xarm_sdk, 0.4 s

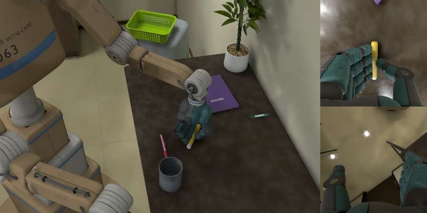R 662 -242 172, 0 0 -100, 0 100 0, 156, tips 0 -96 181, 43 93 184, 14 93 184, -14 93 184, -43 93 184. L 546 336 32, 0 0 -100, 98 20 0, 8, tips 0 20 180, 43 -14 184, 14 -14 184, -14 -14 184, -43 -14 184. Camera 980 -506 1155, -40 57 -72, 82 57 -1
right.set_servo_cartesian([661.6, -241.7, 172.0, -179.8, -0.1, -180.0])
right.set_gripper_position(850)
right.move_thumb(0.0, -95.8, 180.6)
right.move_index(42.7, 92.9, 183.7)
right.move_middle(14.2, 92.9, 183.7)
right.move_ring(-14.2, 92.9, 183.7)
right.move_little(-42.7, 92.9, 183.7)
left.set_servo_cartesian([545.7, 336.0, 32.0, -179.8, 0.0, 101.3])
left.set_gripper_position(44)
left.move_thumb(0.0, 19.7, 179.9)
left.move_index(42.7, -14.1, 183.6)
left.move_middle(14.2, -14.1, 183.6)
left.move_ring(-14.2, -14.1, 183.6)
left.move_little(-42.7, -14.1, 183.6)

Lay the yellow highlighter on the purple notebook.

right.set_servo_cartesian([661.8, -241.9, 171.7, -179.9, -0.1, -180.0])
left.set_servo_cartesian([545.2, 336.3, 35.4, -179.7, 0.0, 101.3])
left.set_gripper_position(0)
left.move_thumb(0.0, 7.4, 175.6)
left.move_index(42.7, -8.2, 181.4)
left.move_middle(14.2, -8.2, 181.4)
left.move_ring(-14.2, -8.2, 181.4)
left.move_little(-42.7, -8.2, 181.4)
